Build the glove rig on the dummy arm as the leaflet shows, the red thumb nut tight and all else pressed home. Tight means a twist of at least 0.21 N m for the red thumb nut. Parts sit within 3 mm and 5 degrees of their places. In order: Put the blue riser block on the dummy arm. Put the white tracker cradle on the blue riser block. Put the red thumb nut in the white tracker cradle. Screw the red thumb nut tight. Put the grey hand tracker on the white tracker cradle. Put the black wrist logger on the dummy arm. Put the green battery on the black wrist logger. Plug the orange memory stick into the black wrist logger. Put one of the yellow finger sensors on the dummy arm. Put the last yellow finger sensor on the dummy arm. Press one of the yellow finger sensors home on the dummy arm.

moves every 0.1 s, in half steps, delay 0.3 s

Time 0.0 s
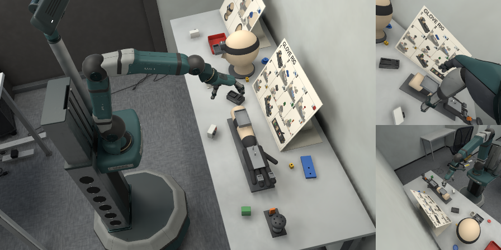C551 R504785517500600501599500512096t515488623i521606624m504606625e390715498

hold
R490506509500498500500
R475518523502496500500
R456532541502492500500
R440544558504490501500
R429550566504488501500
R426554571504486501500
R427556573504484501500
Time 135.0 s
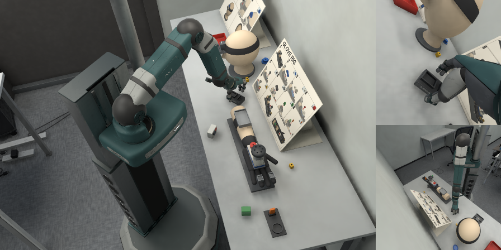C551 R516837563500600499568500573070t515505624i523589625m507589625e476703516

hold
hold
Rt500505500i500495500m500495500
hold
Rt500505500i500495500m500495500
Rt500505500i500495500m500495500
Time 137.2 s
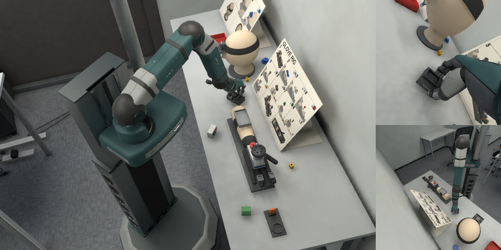C551 R516839563501600499568500573042t515518624i524575625m506575625e477705517

R498396499
R500386498
R500392498
R498412499
R498436500
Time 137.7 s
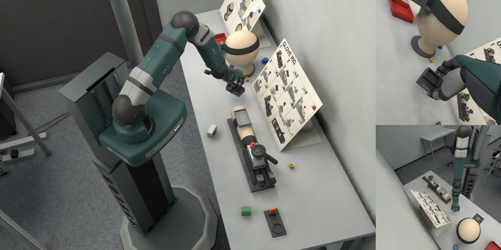C551 R516821563501600499568500573042t516518624i524575625m506575625e473691513

R498466500
hold
hold
hold
hold
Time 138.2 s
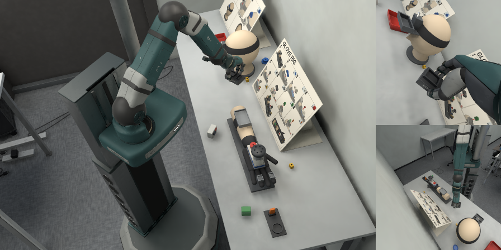C551 R516804563501600499568500573042t516518624i524575625m506575625e466677506

B500500499
B500500493
B500500482
B500500469
R501498498 B500500457
R501498498 B500500446
B500500437
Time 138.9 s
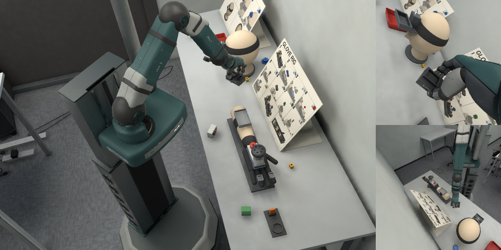C551 R519804559501600499570500571042t516518624i524575625m506575625e468676503

R500500498 B500500429
B500500424
R500500498 B500500421
R500498498 B500500420
B500500421
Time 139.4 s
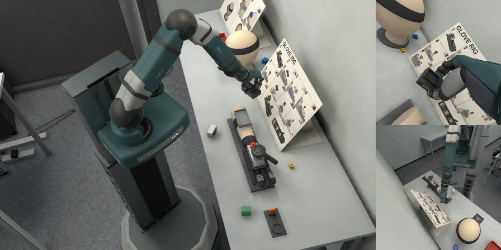C551 R536804533500600499584500554042t516518624i524575625m506575625e474676488

B500500424
B500500431
B500500439
B500500447
R500500500 B500500458
